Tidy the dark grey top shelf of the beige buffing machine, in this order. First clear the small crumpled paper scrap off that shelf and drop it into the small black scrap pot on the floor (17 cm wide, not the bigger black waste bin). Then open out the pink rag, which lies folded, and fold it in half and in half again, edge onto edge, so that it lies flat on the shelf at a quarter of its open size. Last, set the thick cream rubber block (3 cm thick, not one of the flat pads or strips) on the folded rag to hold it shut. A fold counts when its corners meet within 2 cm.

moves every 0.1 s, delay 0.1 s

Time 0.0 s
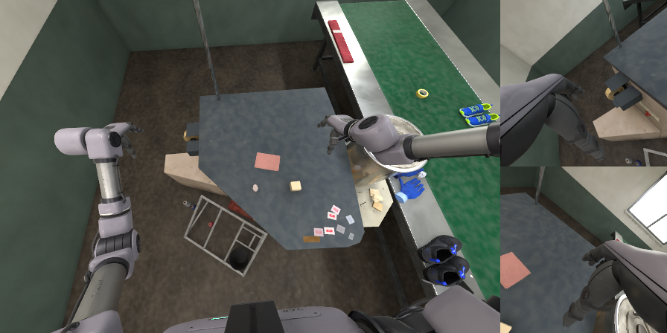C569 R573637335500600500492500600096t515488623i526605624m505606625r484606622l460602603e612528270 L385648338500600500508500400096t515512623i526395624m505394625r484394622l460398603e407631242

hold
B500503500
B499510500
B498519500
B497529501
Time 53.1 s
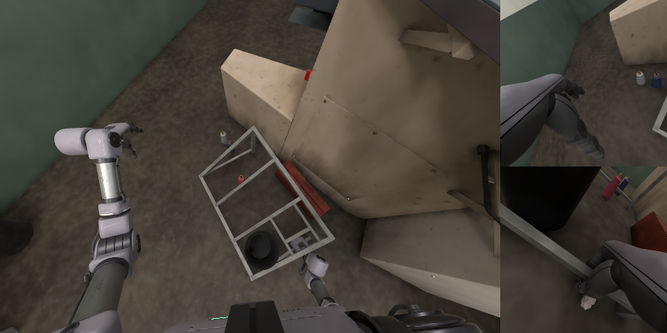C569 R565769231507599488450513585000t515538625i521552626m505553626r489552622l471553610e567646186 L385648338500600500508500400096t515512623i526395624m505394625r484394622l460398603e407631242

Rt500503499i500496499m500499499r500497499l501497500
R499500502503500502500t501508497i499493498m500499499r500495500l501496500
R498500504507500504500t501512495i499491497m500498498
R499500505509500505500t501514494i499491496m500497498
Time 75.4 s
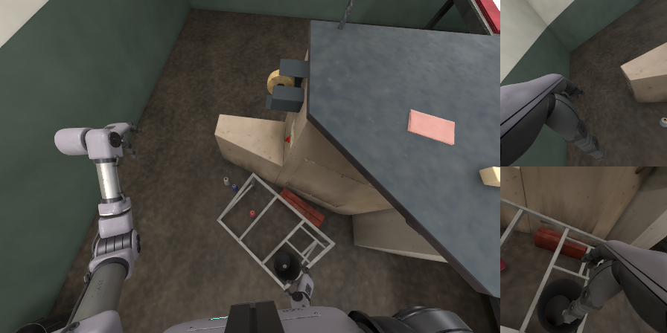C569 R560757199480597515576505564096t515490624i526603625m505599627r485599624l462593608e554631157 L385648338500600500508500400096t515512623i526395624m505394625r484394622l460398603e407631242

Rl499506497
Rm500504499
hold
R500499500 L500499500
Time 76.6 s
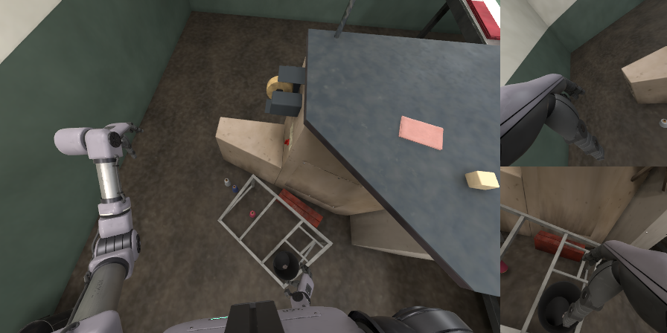C569 R560757199480597515576505564096t515488623i526605624m505606625r484606621l460602603e554632157 L385648338500600500508500400096t515512623i526395624m505394625r484394622l460398603e407632242

R500475500e502476496 L500475500e499478502
R500476500e501477497 L500476500e499478501
R500477500e501477498 L500476500e500478501
R500479500e500479500 L500479500e500479500
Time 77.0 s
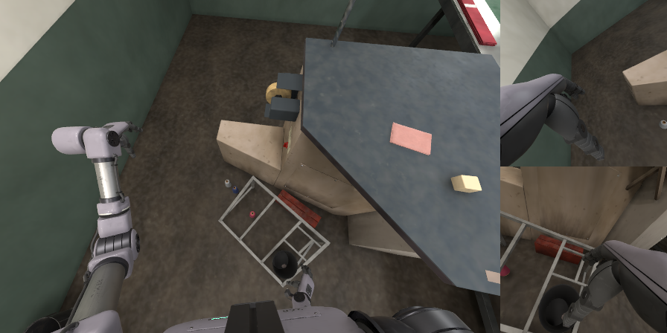C569 R560756199480597515576505564096t515488623i526605624m505606625r484606621l460602603e555630156 L385646337500600500508500400096t515512623i526395624m505394625r484394622l460398603e406632242

R500480500e500480501 L500480500e500479500
R500479500e500479501 L500479500e500478500
R500479500e500479500 L500479500e500479500
R500480500e500480500 L500480500e500479500
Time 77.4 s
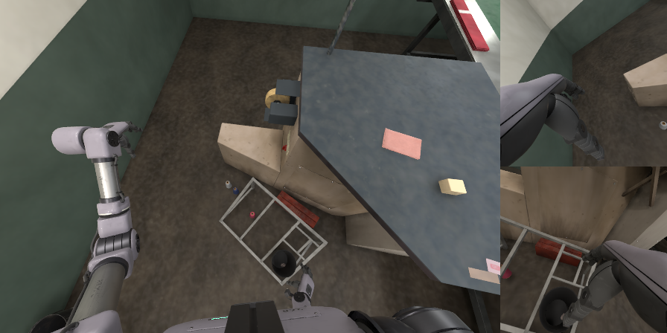C569 R560756199480597515576505564096t515488623i526605624m505606625r484606621l460602603e555630156 L385646337500600500508500400096t515512623i526395624m505394625r484394622l460398603e406632242

R500479500e500479500 L500479500e500479500
R500477500e500478499 L500477500e500478501
R500479500e500479500 L500479500e500479500
R500481500e500481501 L500481500e500480500
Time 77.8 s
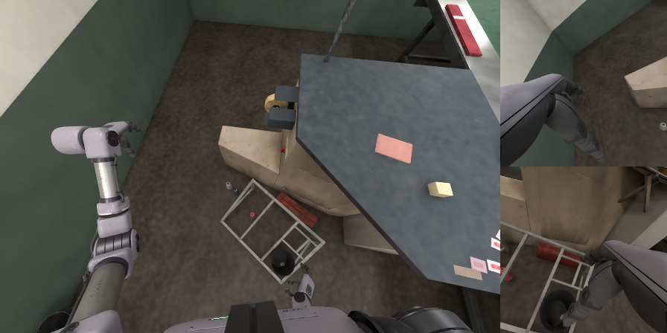C569 R560755199480597515576505564096t515488623i526605624m505606625r484606621l460602603e555630156 L385646337500600500508500400096t515512623i526395624m505394625r484394622l460398603e406632242

R500480500e500480501 L500480500e500479500
R500479500e500479500 L500479500e500479500
R500478500e500478500 L500478500e500478500
R500478500e500478499 L500478500e500478501
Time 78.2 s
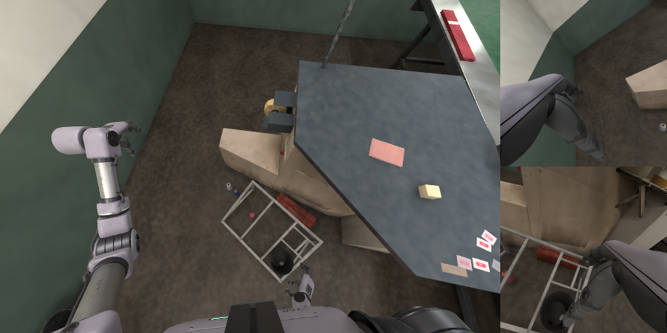C569 R560756199480597515576506564096t515488623i526605624m505606625r484606621l460602603e555629156 L385646337500600500508500400096t515512623i526395624m505394625r484394622l460398603e406631242

R500478500e500479500 L500479500e500479500
R500480500e500479501 L500479500e500479500
R500481500e500481501 L500481500e500480500
R500480500e500480500 L500480500e500480500
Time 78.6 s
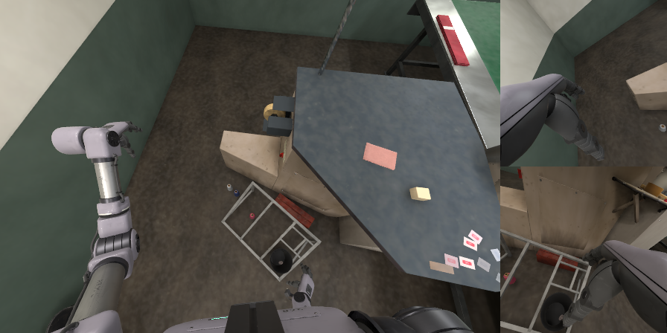C569 R560756199480597515576506564096t515488623i526605624m505606625r484606621l460602603e555630156 L385646337500600500508500400096t515512623i526395624m505394625r484394622l460398603e406632242

R500478500e500478499 L500479500e500479501
R500479500e500479500 L500479500e500479500
R500481500e500480501 L500480500e500479500
R500480500e500480500 L500480500e500480500
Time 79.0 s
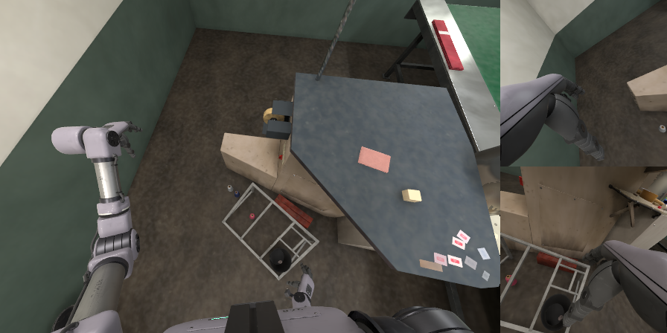C569 R560756199480597515576506564096t515488623i526605624m505606625r484606621l460602603e555630156 L385646337500600500508500400096t515512623i526395624m505394625r484394622l460398603e406632242

R500478500e500478499 L500479500e500479501
R500478500e500479499 L500478500e500479500
R500480500e500480500 L500479500e500479500
R500480500e500480500 L500479500e500479500
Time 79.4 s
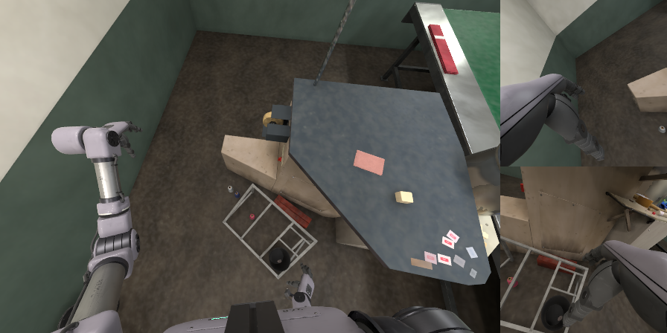C569 R560755199480597515576505564096t515488623i526605624m505606625r484606621l460602603e555630156 L385646337500600500508500400096t515512623i526395624m505394625r484394622l460398603e406632242

R500481500e500481501 L500481500e500480500
R500480500e500480500 L500480500e500480500
R500480500e500480501 L500481500e500480500
R500479500e500479500 L500480500e500479500
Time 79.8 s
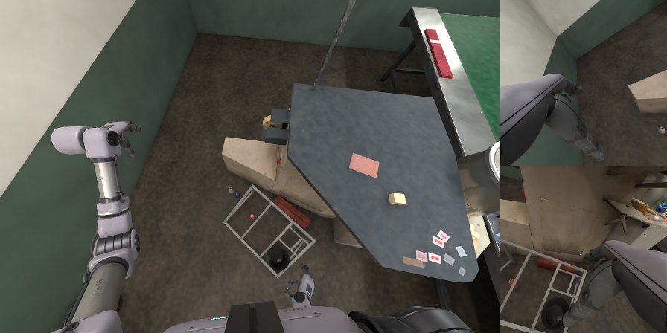C569 R560756199480597515576505564096t515488623i526605624m505606625r484606621l460602603e555630156 L385646337500600500508500400096t515512623i526395624m505394625r484394622l460398603e406632242

R500480500e500480501 L500480500e500479500
R500480500e500480500 L500479500e500479500
R500479500e500479500 L500479500e500479500
R500481500e499481502 L500481500e500480500
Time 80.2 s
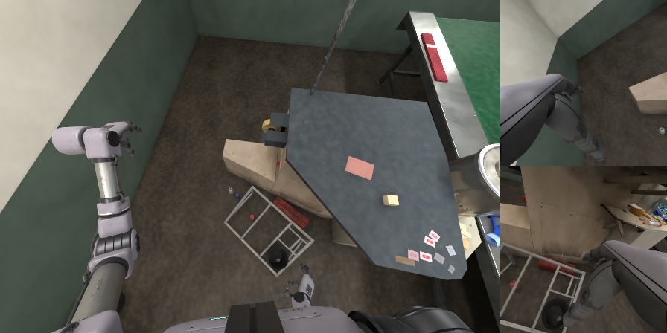C569 R560756199480597515576505564096t515488623i526605624m505606625r484606621l460602603e555630156 L385646337500600500508500400096t515512623i526395624m505394625r484394622l460398603e406632242

R500483500e499482504 L500483500e501480499
R500487501e498486505 L500488500e501483499
R500491500e499490503 L500491500e501489499
R500494500e500494500 L500494500e500494500
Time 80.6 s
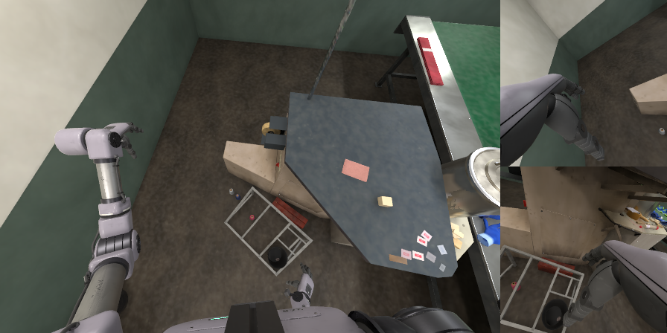C569 R561758199480597515576505564096t515488623i526605624m505606625r484606621l460602603e554631157 L385648338500600500508500400096t515512623i526395624m505394625r484394622l460398603e407632242

hold
hold
R500499500
hold
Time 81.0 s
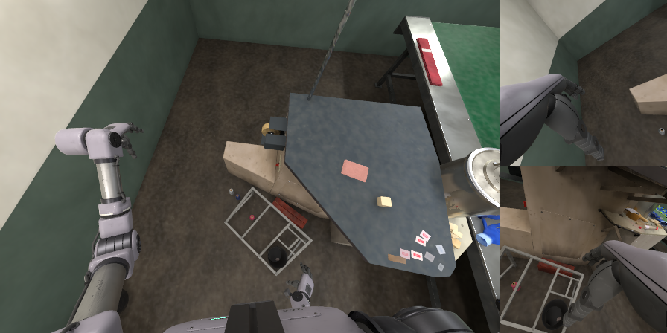C569 R560757199480597515576506564096t515488623i526605624m505606625r484606621l460602603e554631157 L385648338500600500508500400096t515512623i526395624m505394625r484394622l460398603e407631242

hold
R504494513503498501500t500501500i500499500m500499500r500498500l500499500
R508487527507495502500t500504501i500496501m500495500r500495500l501497502
R510480541510493503500t500507501i499493501m500492500r501492500l501495503
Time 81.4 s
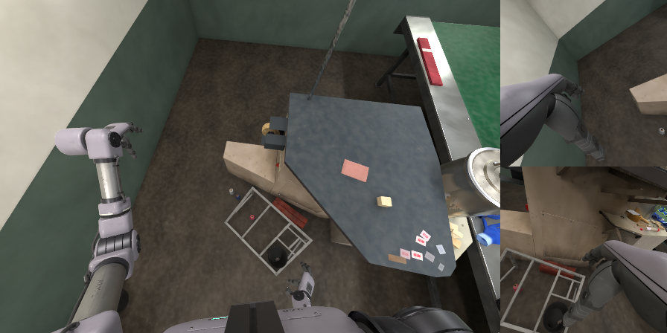C569 R562756203479596518575504566096t515489623i526604625m505606625r484605622l460601604e555630157 L385648338500600500508500400096t515512623i526395624m505394625r484394622l460398603e407631242

R508474550512492504500t500509501i499491501m500490500r501490500l502493504
R507470554512491504500t500511500i499490500m500489500r501489500l501493503
R505467554512490504500t500511500i499490500m500489500r501489500l502493503
R502464551512489503500t500511500i499490500m500489500r501489500l502492502
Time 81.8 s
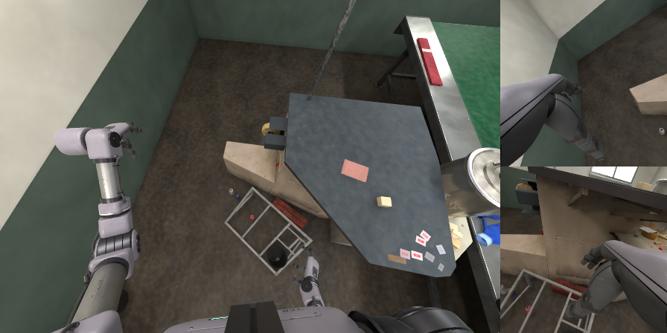C569 R565744225471591530566496575078t515500624i525593626m505593625r485593621l462593607e561629156 L385648338500600500508500400096t515512623i526395624m505394625r484394622l460398603e407631242

R499461551512489503500t500511500i499489500m500489500r501489500l502491502
R497458551511488503500t500512500i499489500m500489500r501489500l502490501
R497457548510488503500t500512500i499490500m500489500r501489500l502491500e523499502
R494454546510487502500t500510500i499490500m500489500r501489500l502490500e521499502
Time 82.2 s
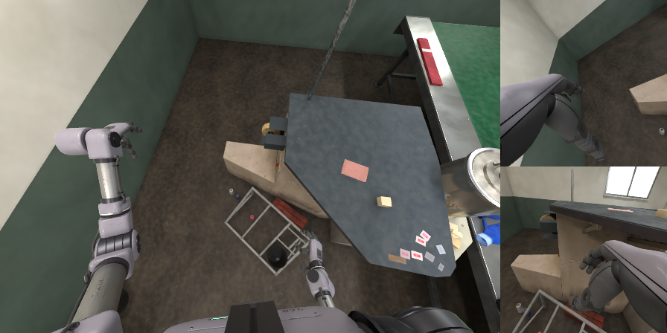C569 R564728246461584539552485584051t515513624i523580626m505580625r486579622l465582610e567628156 L385648338500600500508500400096t515512623i526395624m505394625r484394622l460398603e407631242

R492452544510486501500t500509500i499489500m500489500r501490500l502490500
R490450543509485501500t500508500i499494500m500495500r500495500l502491500
R491450541507484500500t500502500i500495500m500496500r500497500l501496500
R490449539506483498500t500503500l501497500
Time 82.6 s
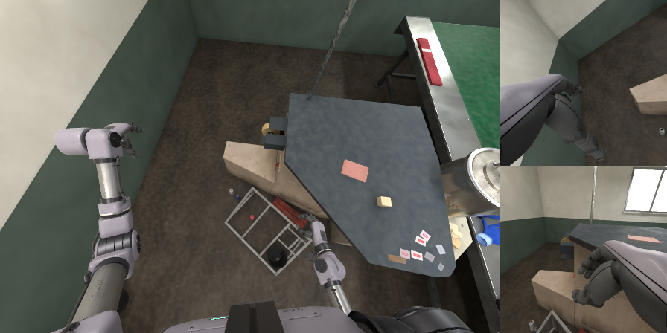C569 R560704267450578539530474592029t515525624i522569626m505569625r487569622l467569610e577629158 L385648338500600500508500400096t515512623i526395624m505394625r484394622l460398603e407631242

R491448539505481495500t500502499i500496499
R498455540501481490500t500501500i500499500
R507466540496483485500t500501500
R522481540492490482500
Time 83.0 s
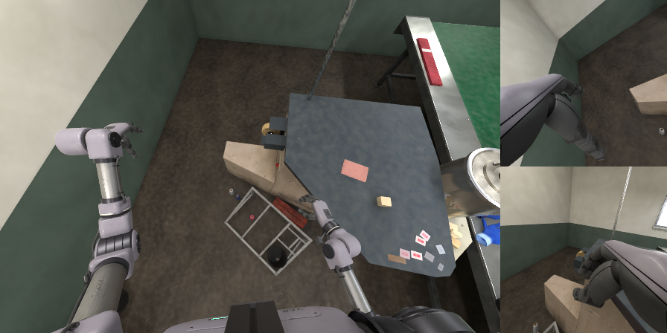C569 R558687281451583528503470595026t515526624i522566625m505567625r487568622l468568610e586631165 L385648338500600500508500400096t515512623i526395624m505394625r484394622l460398603e407631242

R536495538490497480500i500501500
R546504535489503479500
R549507532489508480500
R550508528490511483500
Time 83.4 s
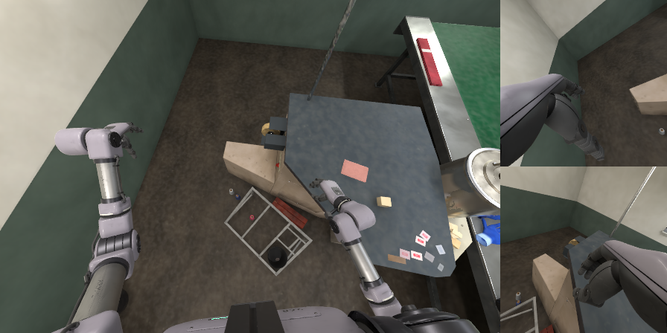C569 R576686296476596512494486599026t515526624i522567626m505567625r487568622l468568610e598636184 L385648338500600500508500400096t515512623i526395624m505394625r484394622l460398603e407631242

R547507524491511485500
R539506517493510488500
R529505512495509491500
R516504505497506495500
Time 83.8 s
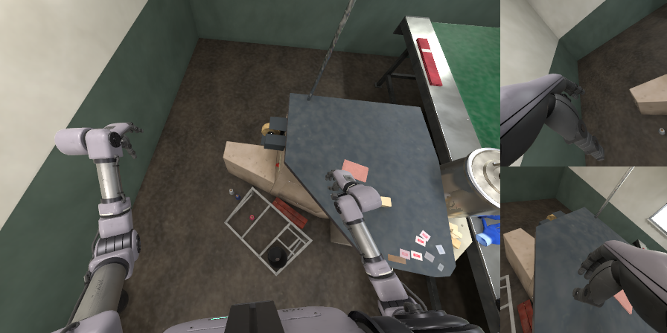C569 R595688305497600502508498600026t515526624i522568626m505567625r487568622l468568610e602638198 L385648338500600500508500400096t515512623i526395624m505394625r484394622l460398603e407631242

R505502501
hold
hold
hold
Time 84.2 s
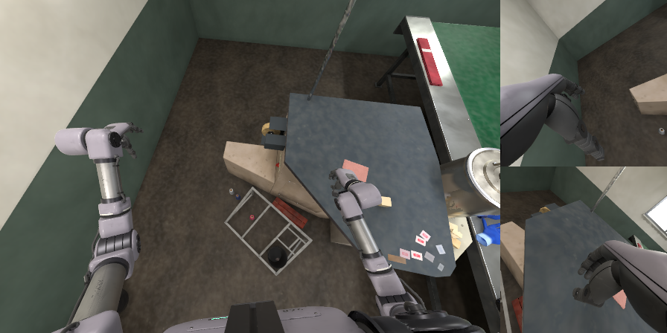C569 R598688306500600500512500599026t515526624i522568626m505567625r487568622l468568610e601639200 L385648338500600500508500400096t515512623i526395624m505394625r484394622l460398603e407631242

hold
B503499497
B514497486
B528493472
B541489459
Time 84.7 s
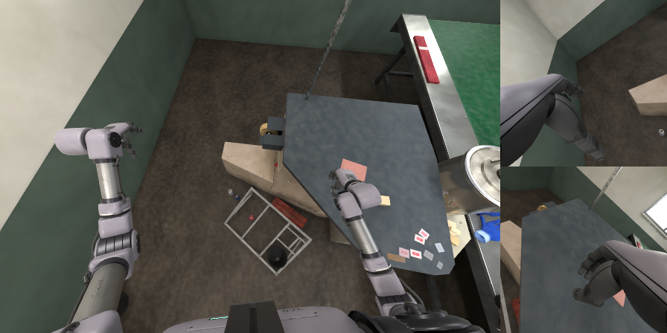C569 R598689306500600500512500599026t515526624i522568626m505567625r487568622l468568610e601639200 L385648337500600500508500400096t515512623i526395624m505394625r484394622l460398603e406631239

B551486449
B556484444
B555484444
B551485449
